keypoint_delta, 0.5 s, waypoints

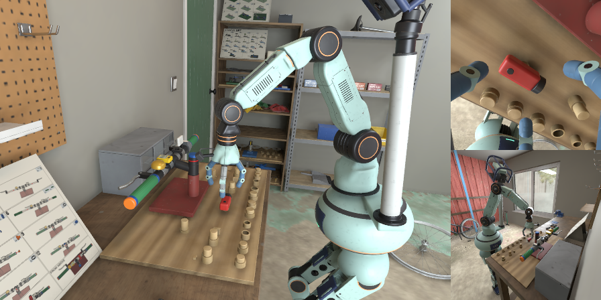R 16 430 853, -1 100 0, 10 0 100, 90, tips 0 -53 146, 46 26 147, -46 27 147. Base. Camera 1410, 2 34 94, 100 -5 0

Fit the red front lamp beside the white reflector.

R507512502490500497509500504t500500500i500500500m500500500 B500500500
